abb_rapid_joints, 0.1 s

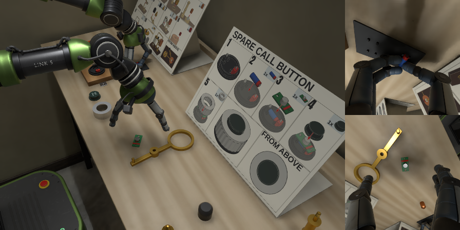R joints 12 -7 97 -21 -57 -145, 457 -336 73, -2 2 -100, -75 66 3, 126, tips 0 -75 146, 12 74 147, -12 74 147. L joints -21 30 35 -23 -30 -122, 630 -6 7, 0 -25 -97, 96 26 -7, 0, tips 0 9 129, 12 -10 131, -12 -7 130. Torso joints 790. Base. Camera 202 -907 683, 39 62 -68, 84 -54 0
T_ROB_R: MoveAbsJ [12.5,-6.9,97.2,-20.8,-57.3,-145.0], vmax, fine, tool0;
T_ROB_R: g_MoveTo 126.1;
T_ROB_R: Set_thumb [0.0,-74.8,145.8];
T_ROB_R: Set_index [11.5,74.1,146.8];
T_ROB_R: Set_middle [-11.5,73.7,146.9];
T_ROB_L: MoveAbsJ [-21.3,30.3,34.7,-23.1,-30.1,-121.7], vmax, fine, tool0;
T_ROB_L: g_MoveTo 0.0;
T_ROB_L: Set_thumb [0.0,8.6,128.5];
T_ROB_L: Set_index [11.5,-9.8,130.6];
T_ROB_L: Set_middle [-11.5,-6.5,129.5];
Set_torso [790.1];
Set_base [0.0,0.0,0.0];

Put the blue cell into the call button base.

T_ROB_R: Set_thumb [0.0,-74.8,146.0];
T_ROB_R: Set_index [11.5,74.2,147.0];
T_ROB_R: Set_middle [-11.5,74.0,146.9];
T_ROB_L: MoveAbsJ [-21.3,29.9,35.7,-22.7,-30.6,-122.2], vmax, fine, tool0;
T_ROB_L: g_MoveTo 0.4;
T_ROB_L: Set_thumb [0.0,4.9,126.5];
T_ROB_L: Set_index [11.5,-3.8,127.5];
T_ROB_L: Set_middle [-11.5,-5.7,128.6];
Set_base [0.1,0.0,0.0];
